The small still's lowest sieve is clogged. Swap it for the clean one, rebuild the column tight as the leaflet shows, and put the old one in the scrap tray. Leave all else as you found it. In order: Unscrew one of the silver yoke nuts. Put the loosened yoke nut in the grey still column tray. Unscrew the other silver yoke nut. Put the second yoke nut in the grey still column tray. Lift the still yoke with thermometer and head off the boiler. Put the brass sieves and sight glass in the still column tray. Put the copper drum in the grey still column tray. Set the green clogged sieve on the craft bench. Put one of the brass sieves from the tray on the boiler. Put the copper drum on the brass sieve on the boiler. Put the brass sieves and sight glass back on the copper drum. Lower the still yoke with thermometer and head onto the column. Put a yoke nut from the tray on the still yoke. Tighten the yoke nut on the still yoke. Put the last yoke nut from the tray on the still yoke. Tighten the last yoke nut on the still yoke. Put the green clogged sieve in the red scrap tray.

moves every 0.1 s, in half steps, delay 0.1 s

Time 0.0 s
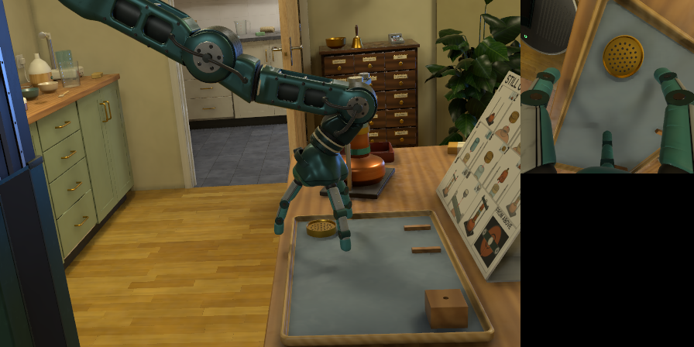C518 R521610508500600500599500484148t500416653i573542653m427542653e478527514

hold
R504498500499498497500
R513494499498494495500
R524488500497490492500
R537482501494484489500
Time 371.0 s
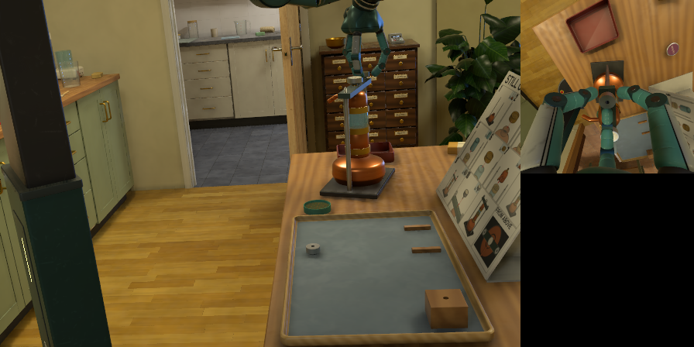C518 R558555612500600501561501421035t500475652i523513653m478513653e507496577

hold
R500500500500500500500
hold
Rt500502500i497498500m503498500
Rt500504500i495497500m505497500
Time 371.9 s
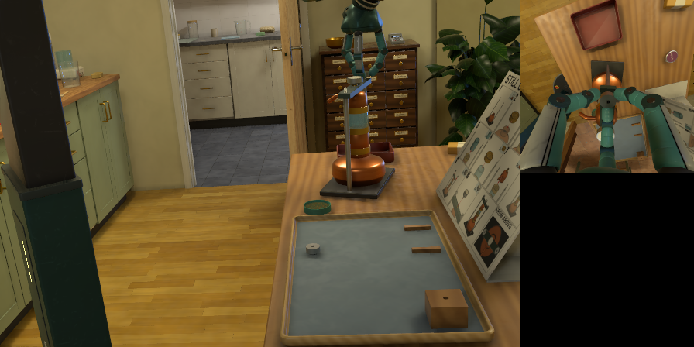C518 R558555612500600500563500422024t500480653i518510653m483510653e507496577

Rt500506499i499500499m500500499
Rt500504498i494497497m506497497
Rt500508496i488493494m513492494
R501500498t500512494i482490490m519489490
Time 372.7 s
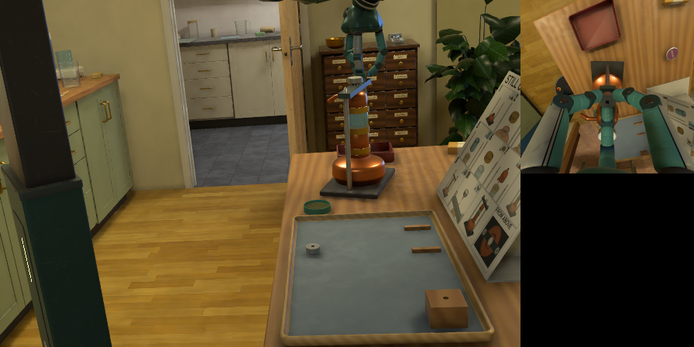C518 R558555612500600500550500414020t500483652i516509653m484509653e505501577

R500500500500564500500
R500500500500572500500
R500500500500574500500
R500502500500574500500
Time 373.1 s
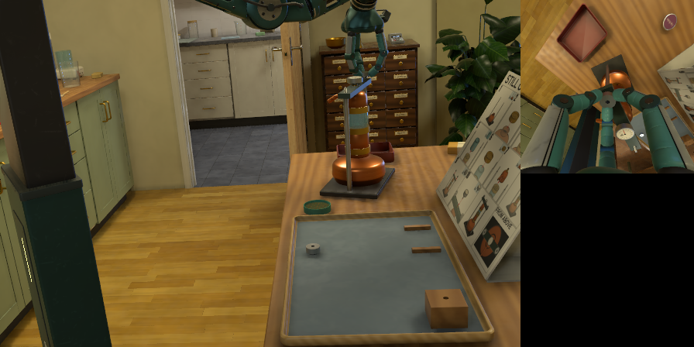C518 R558555612500600500508500400020t500483652i516509653m484509653e499514575

R500502500501574498500
R498502499501572498500
R498502499500572500500
R498502499499574502500
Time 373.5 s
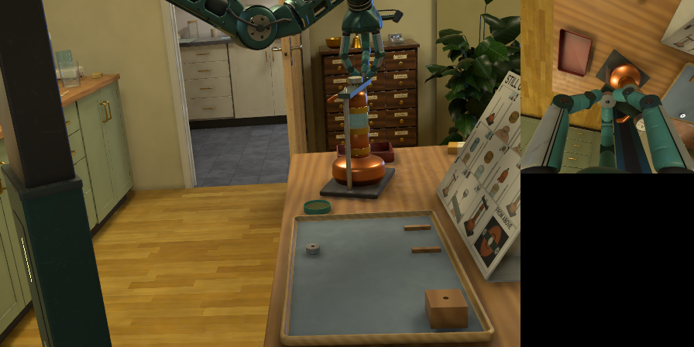C518 R558555612500600501457501410019t500483652i516509653m484509653e493522575

R498500499500572500500
R498500499500558500500
R498500499500542500500
R500502500500522500500i482491490m518490490
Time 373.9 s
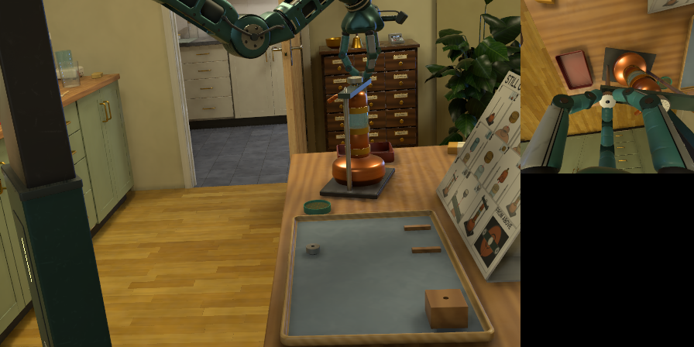C518 R558555612500600501423501436019t500483652i516509653m484509653e490526577

R498500499498508499500i482491490
R498500499i482491491
Ri482491490m518490490
Rt500510495i486493493m514493493
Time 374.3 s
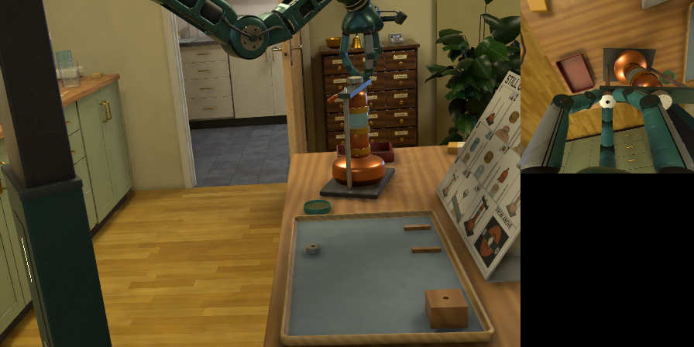C518 R558555612501600500421501439020t500482653i516509653m484509653e489526578

Rt500503499i495498498m505497498
Rt500499500i501500500m499500500
Rt500499500m499501500
R498500499500496500500t500498500i501501500m498501500
R500500500500478500500t500498500i502501500m498501500
R500500500500454500500t500495500i505503500m496503500
R500498500499426502500t500494499
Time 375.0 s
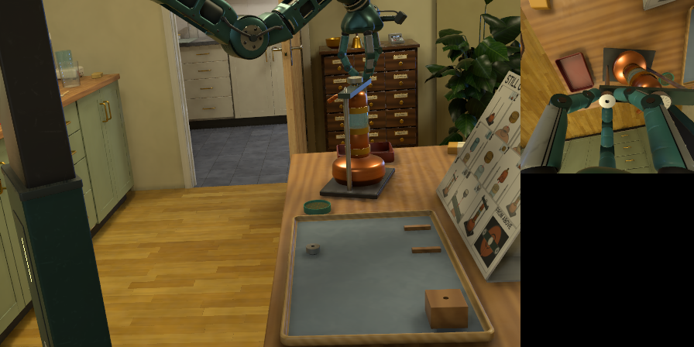C518 R558555612501600500432500427028t500478653i519511653m481511653e490525577

R501498498500404500500
R503498499502392501500t500498500
R503500499502390501500
R502498501502390501500
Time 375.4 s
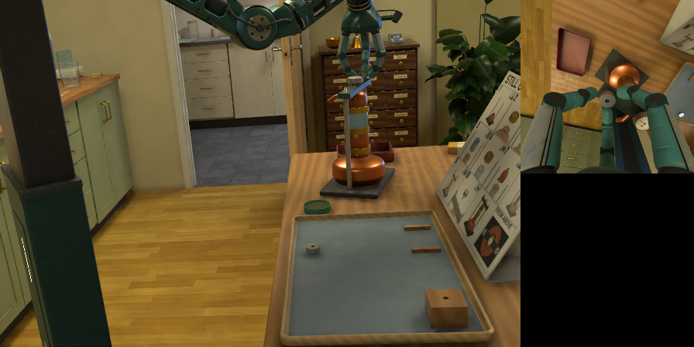C518 R558555612500600500489500401035t500474652i523513653m478513653e498516575

R502498501500394500500
R501498503500412500500
R499498502502436501500
R498500499502464501500
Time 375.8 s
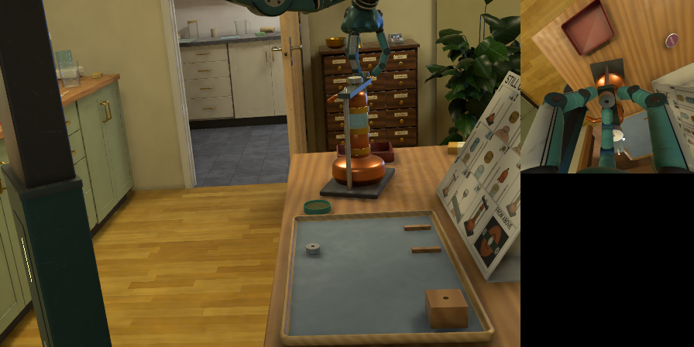C518 R558555612500600500554500416035t500474653i523513653m478513653e506499577

hold
hold
hold
Rt500503500i496498500m503498500
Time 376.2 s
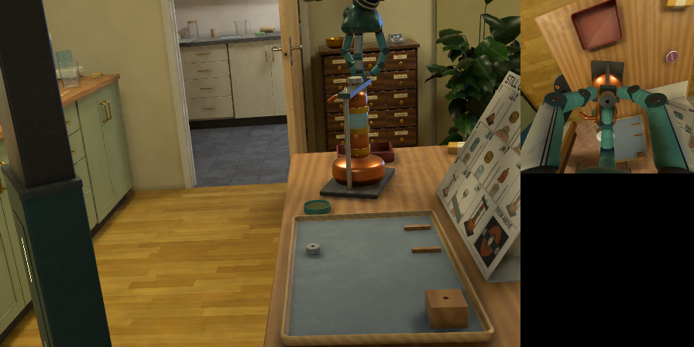C518 R558555612500600501563501422035t500474653i523513653m478513653e507496577

Rt500506500i495497500m505497500
Ri494497500m505497500
Rt500506500i494497500m505497500
Rt500506500i494497500m506497500
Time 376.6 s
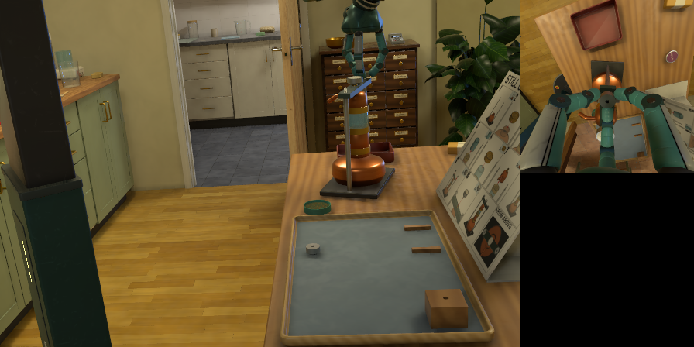C518 R558555612500600501563501422024t500480653i517510653m483510653e507496577

Rt500503500i498499499m501499499
Rt500505498i492495496m508496496
Rt500510495i486492492m514492492
R500500500500502500500t500513493i481489489m518489489
R500500500500514500500
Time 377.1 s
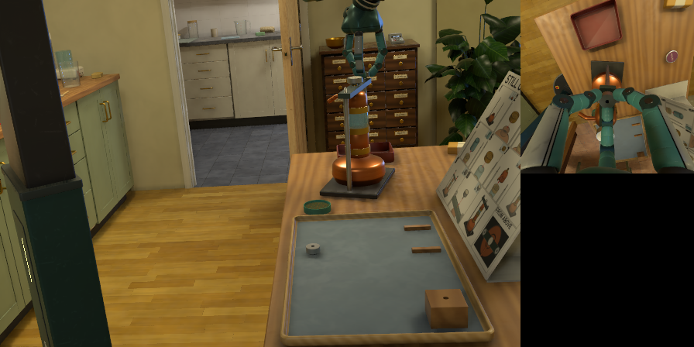C518 R558555612500600501562501421020t500482652i516509653m484509653e507496577

R500500500500530500500m517490490
R499500502500550500500i483490490
R499500502500566500500
R499500502500572500500
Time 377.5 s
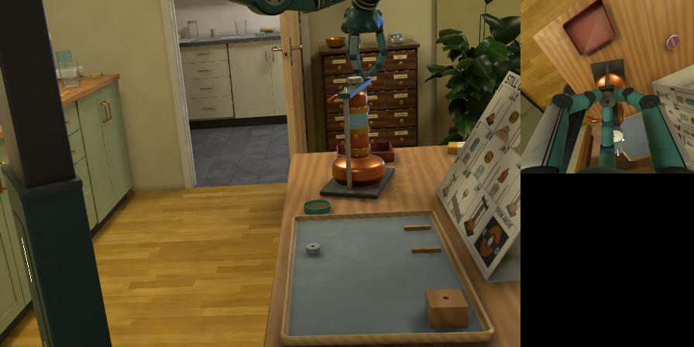C518 R558555612500600500534500406020t500482652i516509653m484509652e502508575

R499500502500574500500
R499502502500574500500
R499502502500574500500
R499502502500574500500
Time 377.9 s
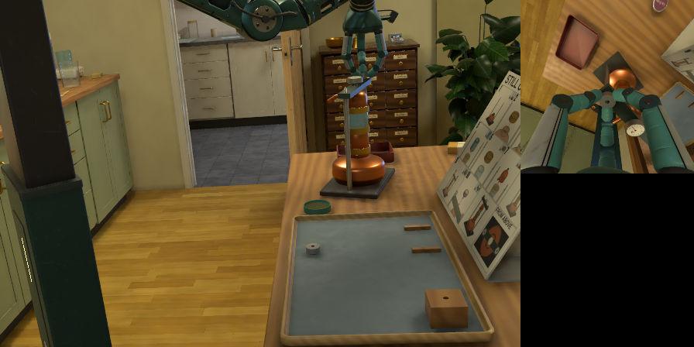C518 R558555612500600500482500402020t500482652i516509653m484509652e496519574

R499502502500574500500
R499502502500572500500
R499502502500570500500
R499502502498558499500
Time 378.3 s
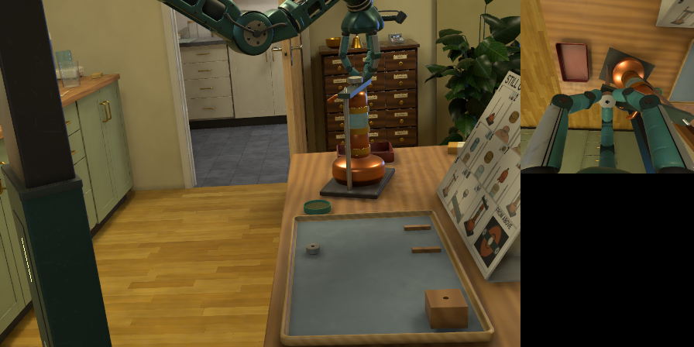C518 R558555612500600501435501424019t500482652i516509653m484509652e491525576

R499502502498544499500
R499502502500524500500
hold
hold
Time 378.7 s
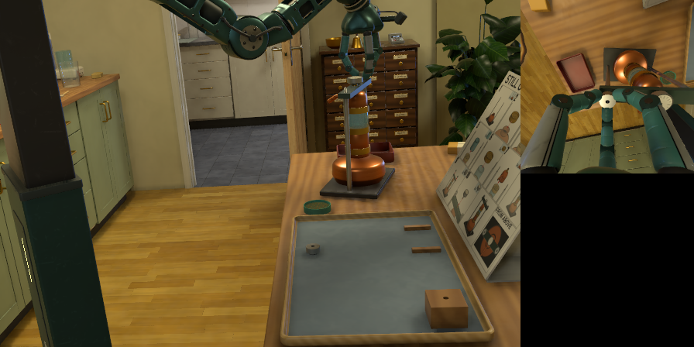C518 R558555612501600501421501439019t500482652i516509653m484509652e489526577

R499500502t500509495i487493493m513493493
Rt500503499i495497498m505498498
R500500500t500499500i501500500m499500500
R500500500499496502500t500499500m499501500
R500500500499478502500t500498500i501501500m499501500
R500500500500454500500t500498500i502501500m498501500
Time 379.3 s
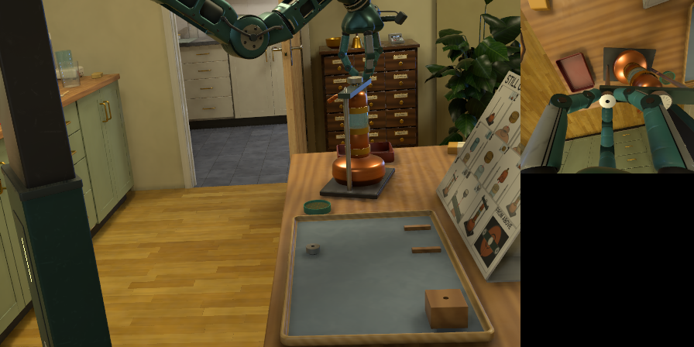C518 R558555612500600500425500434024t500480652i518510653m483510653e490525577

R500500500500426500500t500494500i505503500m495503500
R501500498500404500500i505503499
R503500499500392500500
R501500498500390500500t500499500i501501500
